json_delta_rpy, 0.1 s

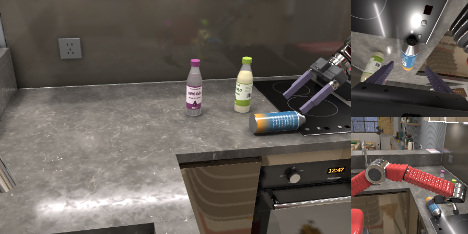R 687 -53 987, -1 71 -71, -100 -1 0, 110. Camera -326 540 1479, 88 -16 -45, -17 -99 1

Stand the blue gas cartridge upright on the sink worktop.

{"arm": {"position": {"x": 1.1, "y": 7.8, "z": -11.5}}}
